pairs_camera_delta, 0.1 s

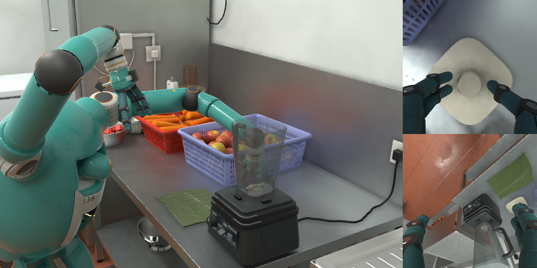R -181 -43 1258, 32 91 25, 19 -32 93, 126, tips 0 -75 146, 12 74 147, -12 74 147. L 200 205 1650, 9 82 57, 93 13 -34, 53, tips 0 36 145, 12 -35 147, -12 -35 147. Camera 782, 1 -94 -33

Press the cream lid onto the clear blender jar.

L: position x=+0 y=+7 z=+2 rotation rx=+0.0 ry=+0.0 rz=+0.0 grip=+5 thumb thumb_x=+0 thumb_y=+3 thumb_z=+0 index index_x=+0 index_y=-3 index_z=+0 middle middle_x=+0 middle_y=-3 middle_z=+0
